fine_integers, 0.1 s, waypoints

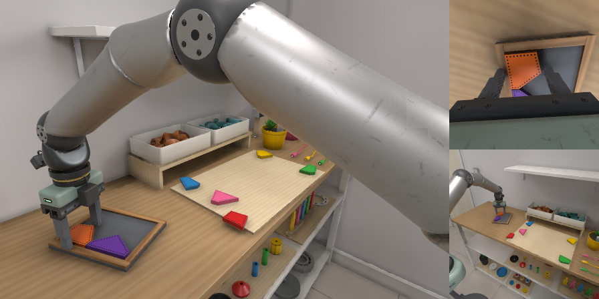R 688 120 29, 0 0 -100, 35 -94 0, 68. Base. Camera 178 301 401, 57 -74 -36, -79 -62 3
68801,11970,2938,-30889,-5584,-7,6807,0,0,0

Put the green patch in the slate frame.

68839,11760,4763,-30883,-5578,-9,6807,0,-1,0
